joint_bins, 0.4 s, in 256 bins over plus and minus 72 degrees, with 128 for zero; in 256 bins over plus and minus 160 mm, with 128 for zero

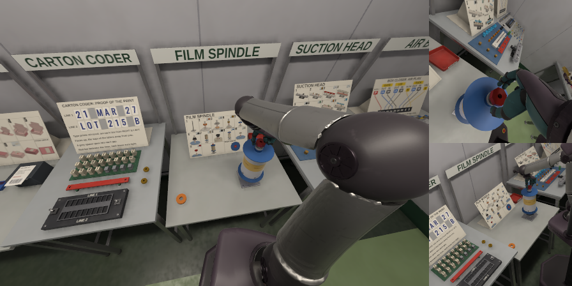R joints -11 16 13 99 -43 73 109, 498 60 341, 0 1 -100, 37 -93 0, 53, tips 15 13 124, 24 81 126, 6 81 125, -10 40 66, -21 39 60. Torso joints 663. Base. Head 13 48. Camera 18 172 827, 65 15 -74, 22 -98 0

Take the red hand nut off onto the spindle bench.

124 149 115 97 157 168 180 141 128 128 128 128 128 128 128 128 128 128 128 128 128 128 128 128 128 128 128 128 128
